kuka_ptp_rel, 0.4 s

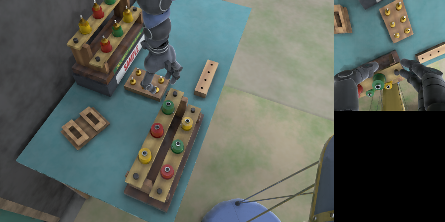R joints 101 42 -120 114 -69 -1 -85, 663 -249 223, -4 -3 -100, -42 -90 5, 56, tips 0 -40 177, 15 38 178, -15 38 178. Torso joints 891. Base. Camera 425 231 944, 20 -46 -86, -90 -43 2

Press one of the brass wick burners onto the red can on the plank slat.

PTP_REL {A1 -2.97, A2 0.81, A3 -0.92, A4 -8.06, A5 1.40, A6 0.82, A7 6.84}
GRIP(55.7)
SET_torso({t1 1.0})
